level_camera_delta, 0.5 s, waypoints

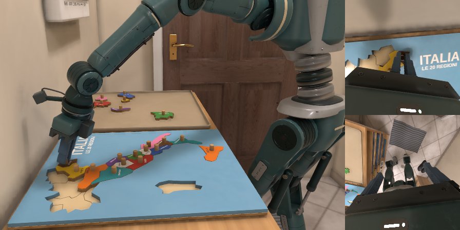R 370 44 1425, 0 100 0, 81 0 59, 110. L -261 339 692, -34 94 8, 22 0 98, 10. Base. Camera 375, 0 32 95, 100 0 0

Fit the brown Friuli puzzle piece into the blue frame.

R500500500 L500500500500500500515 B500500500
